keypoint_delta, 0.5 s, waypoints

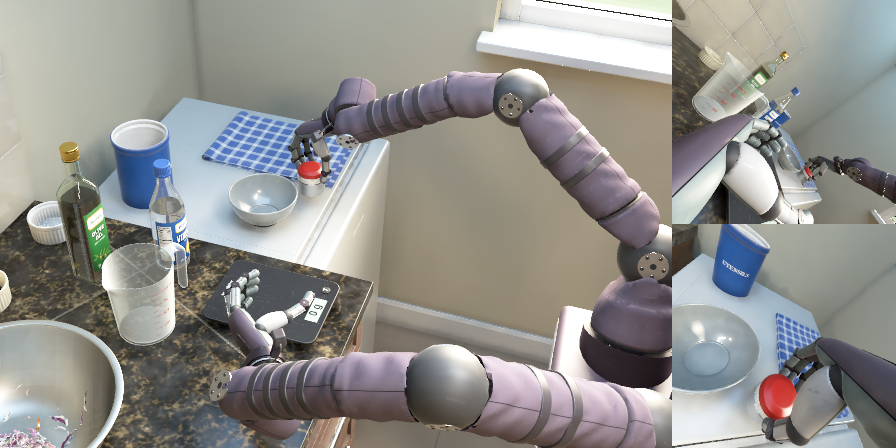R -23 1082 1537, 0 100 0, -70 0 71, 55, tips 15 7 140, 21 77 141, 4 76 141, -12 69 136, -27 72 121. L -67 979 1046, 43 0 90, 90 0 -43, 90, tips 15 11 139, 21 -94 140, 3 -95 140, -13 -95 136, -27 -97 120. Camera 2008, 2 63 78, 100 -3 0

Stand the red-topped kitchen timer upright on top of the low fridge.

R500514502489500511511500489t500521497i499484497m500492498r500500500l500500500 L500500499504500499496500503t500500500i500500500m500501500r500500500l500500500
